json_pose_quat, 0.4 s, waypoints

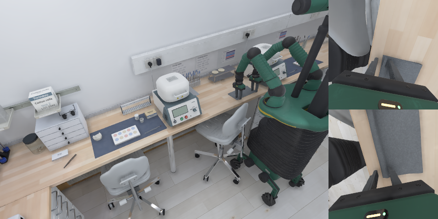R 438 -69 21, -16 0 -99, 99 2 -16, 36. L 430 142 21, -16 -1 -99, 99 2 -16, 36. Base. Camera -598 1320 1115, 72 -28 -63, -43 -90 -10
{"right": {"position": [0.438, -0.069, 0.021], "rotation": [0.059, -0.697, -0.713, 0.058], "gripper": 0.036}, "left": {"position": [0.430, 0.142, 0.021], "rotation": [0.056, -0.696, -0.713, 0.059], "gripper": 0.036}, "base": [0.000, 0.000, 0.000]}

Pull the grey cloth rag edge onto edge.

{"right": {"position": [0.405, -0.070, 0.022], "rotation": [0.069, -0.696, -0.712, 0.069]}, "left": {"position": [0.399, 0.141, 0.022], "rotation": [0.067, -0.695, -0.712, 0.070]}}
